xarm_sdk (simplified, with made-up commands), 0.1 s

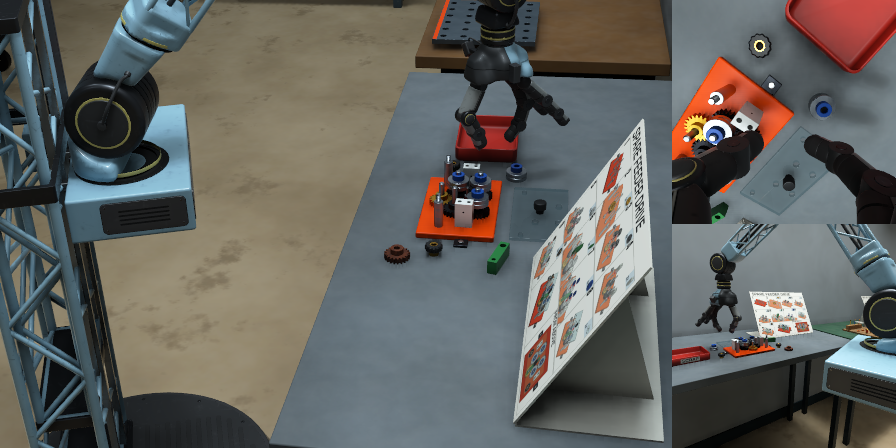R 728 26 111, 0 -2 -100, 96 27 0, 39, tips 0 -32 176, 30 124 158, 0 30 178, -30 124 157. Camera 208 -1664 949, 11 86 -50, 99 -15 -5
arm.set_servo_cartesian([728.1, 26.1, 110.7, -179.8, 1.2, 105.4])
arm.set_gripper_position(219)
arm.move_thumb(0.0, -32.2, 175.5)
arm.move_index(30.3, 123.6, 158.1)
arm.move_middle(0.0, 30.3, 177.6)
arm.move_ring(-30.3, 124.5, 157.0)

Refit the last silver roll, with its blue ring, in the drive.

arm.set_servo_cartesian([753.2, 39.1, 94.6, -180.2, 3.0, 86.4])
arm.move_thumb(0.0, -31.6, 175.4)
arm.move_index(30.3, 124.6, 157.0)
arm.move_middle(0.0, 29.7, 177.5)
